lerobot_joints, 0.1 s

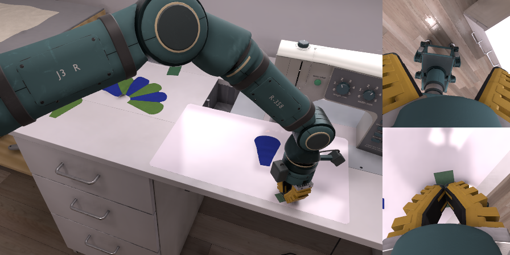R joints 80 53 -27 66 32 47 -15, 16 -792 13, 0 0 -100, -99 12 0, 0. L joints -31 38 -7 88 -15 63 33, 551 -15 312, 0 0 -100, 0 -100 0, 87. Torso joints 102. Camera -294 -395 587, 69 -32 -65, -41 -91 1
{"right_j1.pos": 80.0, "right_j2.pos": 52.8, "right_j3.pos": -27.4, "right_j4.pos": 66.5, "right_j5.pos": 32.0, "right_j6.pos": 46.9, "right_j7.pos": -15.3, "right_grip.pos": 0, "left_j1.pos": -30.9, "left_j2.pos": 38.3, "left_j3.pos": -7.0, "left_j4.pos": 88.3, "left_j5.pos": -15.5, "left_j6.pos": 63.1, "left_j7.pos": 33.3, "left_grip.pos": 100, "t1.pos": 101.6}

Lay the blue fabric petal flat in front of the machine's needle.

{"right_j1.pos": 79.9, "right_j2.pos": 52.4, "right_j3.pos": -27.5, "right_j4.pos": 66.7, "right_j5.pos": 31.9, "right_j6.pos": 47.1, "right_j7.pos": -15.2, "right_grip.pos": 0, "left_j1.pos": -30.9, "left_j2.pos": 38.3, "left_j3.pos": -7.0, "left_j4.pos": 88.3, "left_j5.pos": -15.5, "left_j6.pos": 63.1, "left_j7.pos": 33.3, "left_grip.pos": 100, "t1.pos": 101.5}
